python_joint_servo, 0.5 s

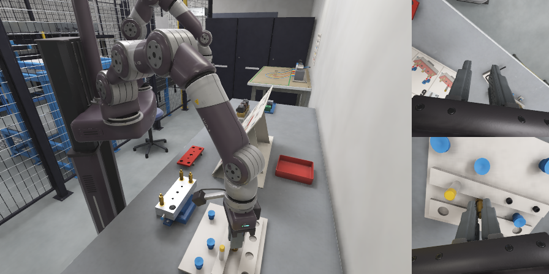R joints 51 54 13 73 0 39 -51, 367 -570 894, 0 0 -100, 0 100 0, 11. L joints -9 6 18 110 0 46 7, 386 133 1086, 0 0 -100, 5 100 0, 30. Torso joints 761. Base. Camera 247 -892 1353, 13 88 -47, 99 -14 0
right.servo_j([0.893, 0.950, 0.226, 1.276, -0.003, 0.689, -0.890])
right.gripper.move(0.011)
left.servo_j([-0.165, 0.102, 0.313, 1.928, 0.000, 0.801, 0.115])
left.gripper.move(0.030)
torso.move(0.761)
base.move(0.000, 0.000, 0.000)

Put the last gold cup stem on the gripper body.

right.servo_j([0.897, 0.796, 0.193, 1.344, -0.003, 0.808, -0.894])
right.gripper.move(0.000)
